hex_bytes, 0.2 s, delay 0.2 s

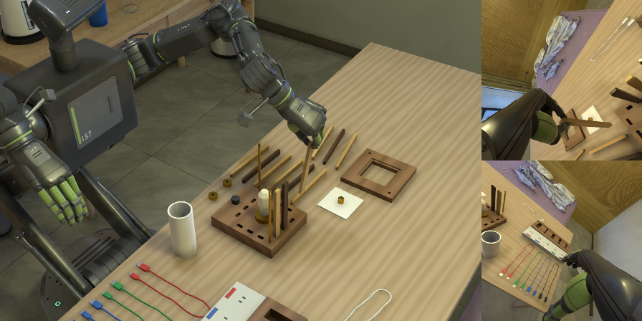R -377 821 880, 0 100 0, 80 0 -60, 96, tips 15 -12 123, 21 106 124, 4 106 125, -13 107 122, -28 104 102. L 140 894 1138, 23 92 32, -82 0 58, 0, tips 15 -38 123, 17 -55 125, 7 -45 63, -11 -42 56, -22 -42 51. Base. Camera 1128, -2 64 77, 100 3 0

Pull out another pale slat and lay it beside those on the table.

8008008008008008000008008008008008008008008008008008008008008008006708C98EB80997E7ADFFF8137F6800800800800800800800800800800800800800800800800
